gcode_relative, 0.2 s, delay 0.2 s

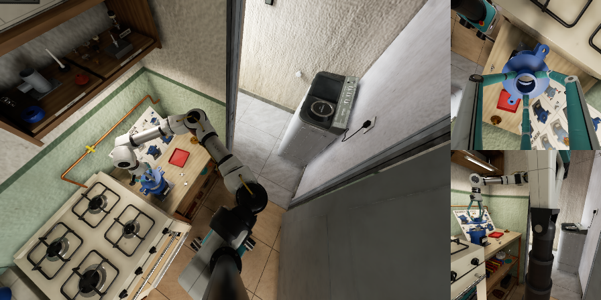R 561 -25 1016, 0 0 -100, 99 14 0, 45, tips 0 -29 199, 24 15 199, -26 15 199. Base. Camera 19 -55 1988, 28 -36 -89, -78 -62 0

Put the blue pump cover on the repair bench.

G91 G1 X-4.0 Y-36.7 Z0.9 A0.1 B0.0 C-1.0 S29.9
